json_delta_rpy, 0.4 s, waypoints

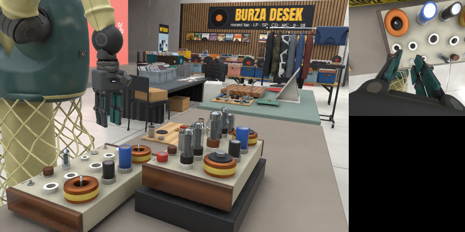R 544 -404 185, 0 -1 -100, -55 -83 1, 33. Base. Camera 941 -1129 409, -25 94 -25, 96 27 4

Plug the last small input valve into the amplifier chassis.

{"arm": {"position": {"x": 55.0, "y": 116.2, "z": -10.8}, "rotation": {"roll": 0.6, "pitch": 0.0, "yaw": 5.0}}, "base": {"forward": 0.1, "left": 0.1, "turn_left": 0.0}}
